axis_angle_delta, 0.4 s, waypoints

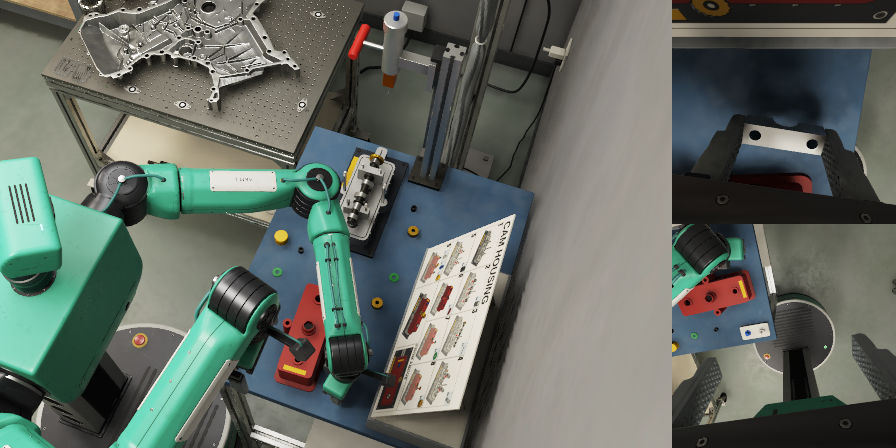R 502 -19 523, 0 0 -100, 0 -100 0, 110. L 609 117 37, 0 0 -100, -18 -98 0, 63. Base. Camera 747 -351 1672, -16 45 -88, 94 34 1

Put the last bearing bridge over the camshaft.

right position: -0.1 0.1 0.1; rotation: -0.40 -0.91 0.00 0.1
left position: -3.1 11.2 4.5; rotation: 0.01 0.00 1.00 26.9; gripper: 5.3
base: 0.0 0.0 0.0
